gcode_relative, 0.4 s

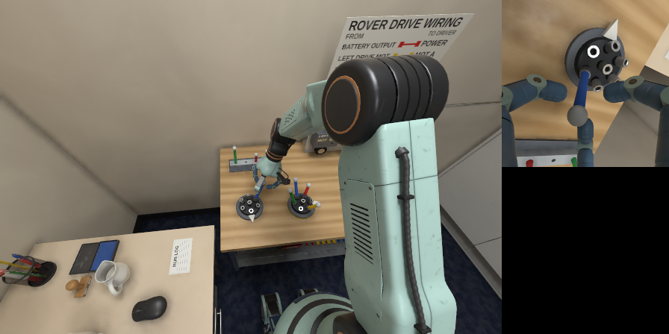R 433 124 106, -19 29 -94, 11 96 27, 41, tips 0 -29 133, 25 14 132, -25 14 132. Base. Camera 47 202 726, 62 -6 -78, -10 -99 0

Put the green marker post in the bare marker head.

G91 G1 X7.1 Y-10.1 Z16.7 A0.0 B0.0 C0.0 S41.6
